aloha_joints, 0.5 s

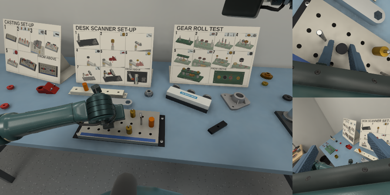R joints 74 45 -22 141 -113 72 57, 370 -86 473, 71 70 -7, 68 -70 -22, 110. L joints 68 30 -85 112 -142 89 87, 485 84 43, 53 5 -84, 10 -99 1, 33. Torso joints 396. Base. Camera 112 -10 481, 73 -9 -67, -12 -99 0
[1.184, 0.525, -1.483, 1.958, -2.485, 1.557, 1.518, 0.30, 1.297, 0.787, -0.385, 2.467, -1.979, 1.258, 0.995, 1.00, 0.396, 0.000, 0.000, 0.000]

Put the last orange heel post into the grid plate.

[1.218, 0.526, -1.450, 1.982, -2.439, 1.598, 1.507, 0.29, 1.297, 0.788, -0.384, 2.467, -1.979, 1.258, 0.995, 1.00, 0.397, 0.000, 0.000, 0.000]
